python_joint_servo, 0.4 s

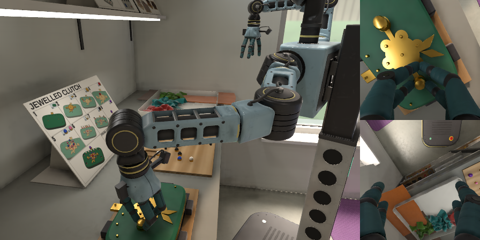R joints -1 140 24 114 -37 84 123, 365 -247 327, 0 0 -100, 0 100 0, 112, tips 19 -66 131, 19 66 131, -19 66 131, -19 -66 131. L joints 107 116 -104 67 -91 97 129, 164 701 75, -1 -17 -98, -100 7 0, 0, tips 19 5 130, 19 -6 131, -19 -16 131, -19 16 131. Torso joints 629. Base. Camera -167 1001 476, 58 -73 -36, -78 -62 0
right.servo_j([-0.019, 2.446, 0.416, 1.998, -0.638, 1.472, 2.154])
right.gripper.move(0.112)
right.move_thumb(0.019, -0.066, 0.131)
right.move_index(0.019, 0.066, 0.131)
right.move_middle(-0.019, 0.066, 0.131)
right.move_ring(-0.019, -0.066, 0.131)
left.servo_j([1.872, 2.023, -1.808, 1.174, -1.592, 1.686, 2.246])
left.gripper.move(0.000)
left.move_thumb(0.019, 0.005, 0.130)
left.move_index(0.019, -0.006, 0.131)
left.move_middle(-0.019, -0.016, 0.131)
left.move_ring(-0.019, 0.016, 0.131)
torso.move(0.629)
base.move(0.000, 0.000, 0.000)

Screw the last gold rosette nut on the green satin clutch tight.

right.servo_j([-0.020, 2.445, 0.415, 2.000, -0.639, 1.469, 2.154])
left.servo_j([1.817, 1.998, -1.807, 1.204, -1.679, 1.697, 1.476])
left.move_thumb(0.019, -0.003, 0.127)
left.move_index(0.019, 0.006, 0.125)
left.move_middle(-0.019, -0.004, 0.126)
left.move_ring(-0.019, 0.004, 0.126)
torso.move(0.630)
